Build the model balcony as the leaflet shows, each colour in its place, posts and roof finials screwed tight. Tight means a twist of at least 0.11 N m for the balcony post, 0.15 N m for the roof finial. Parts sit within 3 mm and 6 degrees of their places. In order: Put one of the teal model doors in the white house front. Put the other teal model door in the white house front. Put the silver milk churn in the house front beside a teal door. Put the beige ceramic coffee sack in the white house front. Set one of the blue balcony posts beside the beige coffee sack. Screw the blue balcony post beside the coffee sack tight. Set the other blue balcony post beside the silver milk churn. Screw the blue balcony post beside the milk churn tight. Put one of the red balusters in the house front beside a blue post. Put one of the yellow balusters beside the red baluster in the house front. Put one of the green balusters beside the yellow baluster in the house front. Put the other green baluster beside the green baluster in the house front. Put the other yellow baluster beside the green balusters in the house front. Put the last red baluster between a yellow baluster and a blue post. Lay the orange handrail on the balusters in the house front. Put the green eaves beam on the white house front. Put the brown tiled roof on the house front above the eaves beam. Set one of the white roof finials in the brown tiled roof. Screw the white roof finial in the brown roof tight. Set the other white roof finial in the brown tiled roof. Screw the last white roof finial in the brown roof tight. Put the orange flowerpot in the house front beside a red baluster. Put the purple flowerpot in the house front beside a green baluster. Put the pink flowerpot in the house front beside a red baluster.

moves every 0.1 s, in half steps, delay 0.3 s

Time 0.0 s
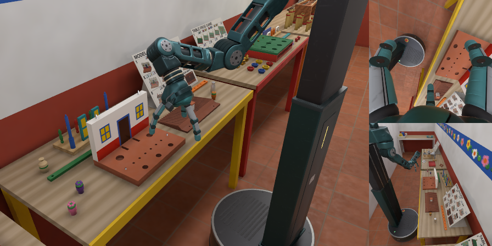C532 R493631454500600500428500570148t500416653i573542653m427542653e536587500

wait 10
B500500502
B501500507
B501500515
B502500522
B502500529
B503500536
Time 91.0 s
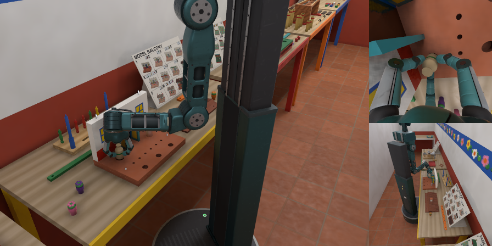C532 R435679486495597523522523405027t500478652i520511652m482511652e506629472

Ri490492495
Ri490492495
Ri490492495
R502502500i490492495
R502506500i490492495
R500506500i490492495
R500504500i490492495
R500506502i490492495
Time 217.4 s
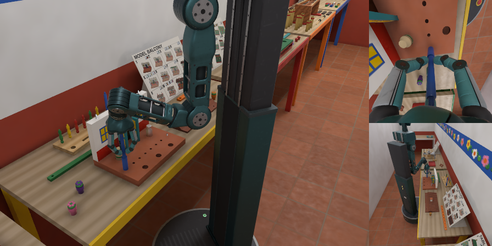C532 R444664469500600500533500406014t500486653i514508652m486508653e508629472

R500500500500478500500
R502500500500460500500
R502500500500444500500
R500500500500436500500
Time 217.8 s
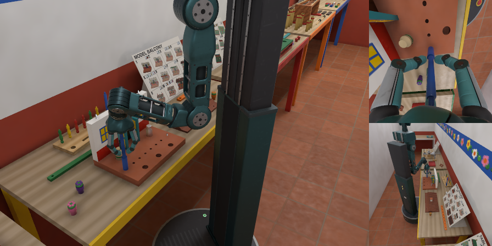C532 R444664469500600500534500406021t500481652i516509652m484509653e508629473

R500500500500432500500
R500500500500430502500
R500498500500430502500
R500498500500436500500
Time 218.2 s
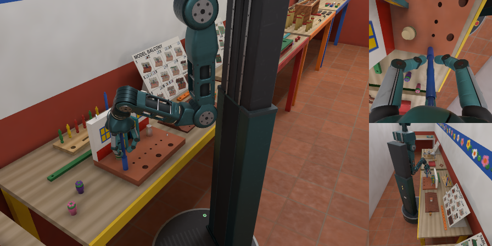C532 R444664469501600500563500422021t500481652i516509652m484510653e514629475

R500500500500448500500
R500500502498462502500
R498500502498480502500
hold
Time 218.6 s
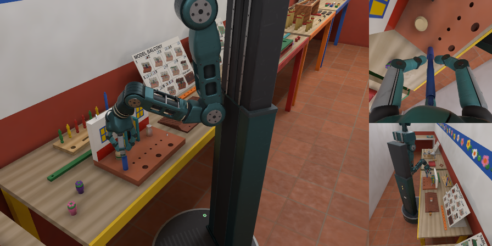C532 R444664469500600501595500469021t500481652i516509652m484510653e521628475

R500500500
Rt500504500i497498500m504498500
Rt500505500m505497500
Rt500505500i496498500
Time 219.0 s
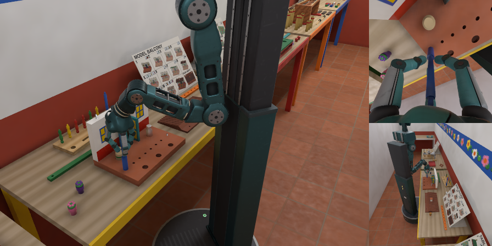C532 R443664469500600500599500486021t500481652i516509652m484510653e523627474

Rt500505500i496498500m505497499
Rt500505500i496498500m501499499
R500500500t500505500i496498500
R500500500500506500500t500501499i499499499m503498499
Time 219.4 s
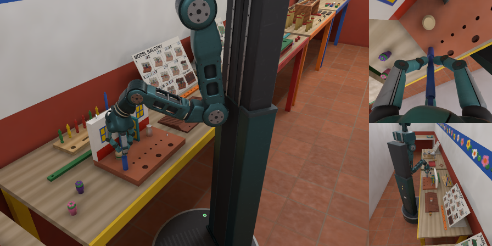C532 R444664469500600500599500486012t500486652i513508652m487507653e523627474

R500502500500518500500t500504498i495497497m508496497
R500502500500532498500t500506496i492496495m510494495
R500500500500546498500
R500500500502554500500
